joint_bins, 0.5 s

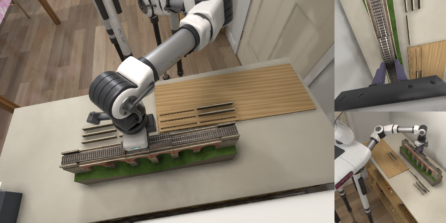R joints -9 109 86 79 72 98 41, 723 -310 196, 0 0 -100, -92 40 0, 25. Torso joints 580. Base. Camera 932 -302 670, -46 16 -87, 52 85 -12

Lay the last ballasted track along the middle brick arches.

127 126 129 131 130 125 128 48 128 128 128 128
